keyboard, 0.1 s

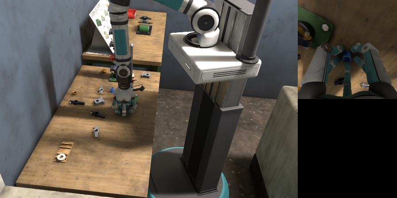R -78 917 1127, 0 100 0, -52 0 -85, 40, tips 0 -28 146, 27 -9 146, 16 23 146, -16 23 146, -27 -8 146. Base. Camera 937, 3 60 80, 100 -6 0

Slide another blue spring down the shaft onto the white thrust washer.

> x6 thumb 0 4 0 index -3 1 0 middle -2 -3 0 ring 2 -3 0 little 4 1 0
